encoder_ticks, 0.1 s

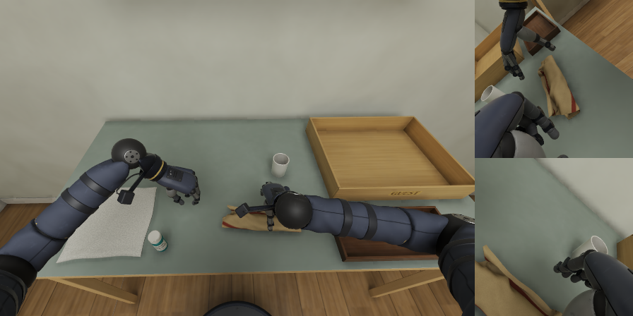R joints 46 39 -80 127 16 -87 79, 424 -92 101, 0 0 -100, 100 6 0, 96, tips 15 -11 123, 21 104 125, 4 106 125, -13 106 122, -28 100 104. L joints 29 41 -34 108 -101 82 131, 433 149 127, 0 0 -100, 2 100 0, 11, tips 15 -28 124, 15 -65 125, 6 -43 74, -10 -40 66, -22 -39 60. Torso joints 805. Base. Head 0 49. Camera 128 0 674, 66 0 -75, 0 -100 0
2573,2495,1142,3492,2229,1054,2946,96,15,-11,123,21,104,125,4,106,125,-13,106,122,-28,100,104,2375,2513,1657,3282,901,2985,3536,11,15,-28,124,15,-65,125,6,-43,74,-10,-40,66,-22,-39,60,805,0,0,2048,2048,2602

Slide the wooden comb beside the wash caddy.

2572,2493,1142,3490,2228,1054,2946,96,15,-10,123,21,105,125,4,105,125,-13,105,121,-28,104,102,2375,2513,1657,3282,901,2985,3536,11,15,-29,125,15,-65,126,6,-43,74,-10,-40,66,-21,-39,59,805,0,0,2048,2048,2602
